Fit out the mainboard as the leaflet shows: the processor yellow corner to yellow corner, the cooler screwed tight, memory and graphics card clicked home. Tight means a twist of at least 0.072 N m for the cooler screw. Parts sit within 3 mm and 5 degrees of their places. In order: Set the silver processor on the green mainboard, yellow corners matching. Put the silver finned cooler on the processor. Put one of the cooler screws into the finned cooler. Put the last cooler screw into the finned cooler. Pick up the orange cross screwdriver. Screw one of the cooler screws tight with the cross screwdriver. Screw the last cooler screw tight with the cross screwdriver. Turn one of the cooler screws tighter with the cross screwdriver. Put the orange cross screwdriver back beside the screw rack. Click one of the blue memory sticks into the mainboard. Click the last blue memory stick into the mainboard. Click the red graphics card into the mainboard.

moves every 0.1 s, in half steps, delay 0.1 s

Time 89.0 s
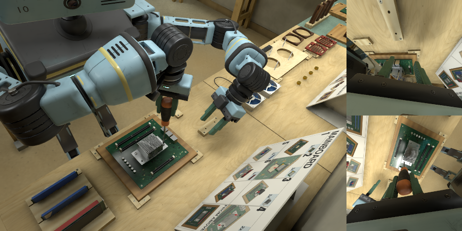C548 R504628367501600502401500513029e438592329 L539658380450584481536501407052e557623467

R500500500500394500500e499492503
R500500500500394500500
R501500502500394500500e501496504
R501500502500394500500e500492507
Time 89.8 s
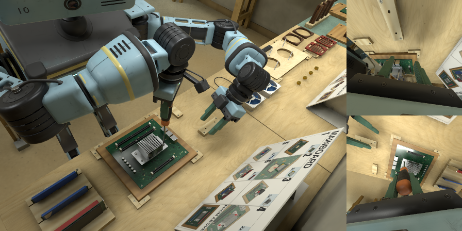C548 R504628367498600501475501403029e439592331 L538658380450584481536500407052e557623467

R500504500
R500506500
R500506500
R500506500
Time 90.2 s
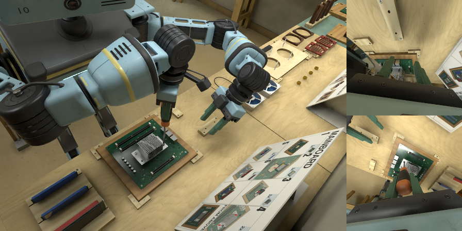C548 R504629367498600501485501401029e439593330 L538658380450584481536500407052e557623467

R500506500
hold
hold
R500504500500522500500
R500504500500546500500e494488499
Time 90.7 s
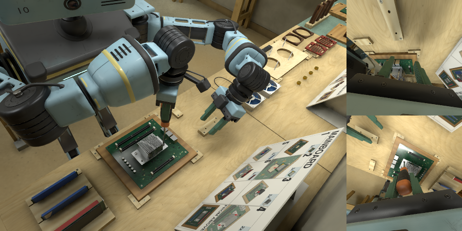C548 R504630367498600501485501401029e439594330 L538658380450584481536500407052e557623467

R499504498500574500500
R499504498500594500500
R499504498500604500500
R500502500500608500500
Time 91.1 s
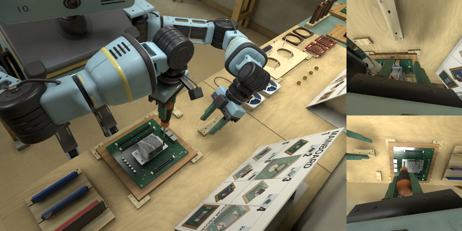C548 R504630367499600502439501421029e438591330 L538658380450584481536500407052e557623467

R500502500500608500500e491478504
R500502500500606500500
R500502500500606500500
R501502502500606500500
